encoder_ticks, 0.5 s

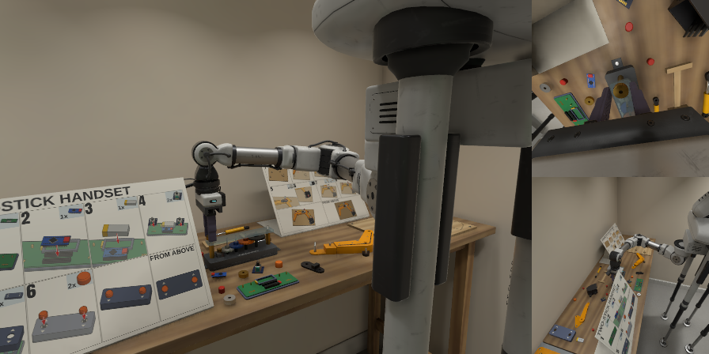R joints 27 92 -83 106 -86 96 -7, 676 215 92, 0 0 -100, 100 -6 0, 33. Torso joints 617. Base. Camera -88 438 379, 87 -46 -17, -47 -88 -3
2351,3097,1102,3253,1069,3141,1972,33,617,0,0,2048

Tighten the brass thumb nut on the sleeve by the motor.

2351,3097,1102,3253,1069,3141,1971,0,617,0,0,2048
